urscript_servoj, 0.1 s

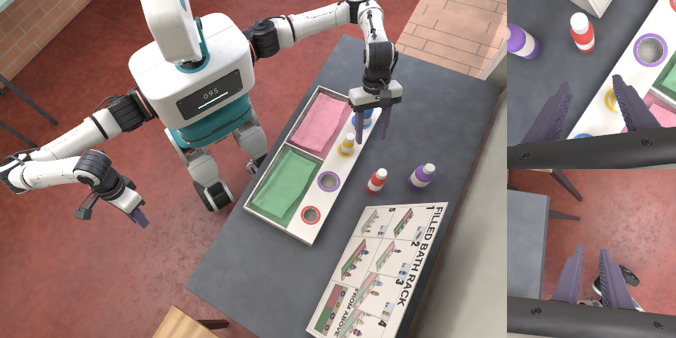R joints 134 77 -100 125 -72 109 -69, 339 -351 205, 16 -9 -98, -87 -48 -10, 22. L joints 103 76 -82 111 95 -88 16, 467 347 166, 34 -13 -93, -35 -94 1, 59. Torso joints 279. Base. Camera 764 -125 1063, -40 13 -91, 51 85 -11
servoj([2.3392, 1.3382, -1.7417, 2.1840, -1.2640, 1.9015, -1.2035]) # right
rq_move(210) # right
servoj([1.7987, 1.3268, -1.4231, 1.9387, 1.6628, -1.5316, 0.2808]) # left
rq_move(137) # left
set_torso([0.279])
set_base([0.000, 0.000, 0.0000])

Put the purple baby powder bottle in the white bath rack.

servoj([2.3397, 1.3386, -1.7410, 2.1827, -1.2633, 1.9020, -1.2046]) # right
servoj([1.7795, 1.2137, -1.4492, 1.7169, 1.5978, -1.5338, 0.2850]) # left
rq_move(97) # left
set_base([0.000, 0.000, -0.0001])
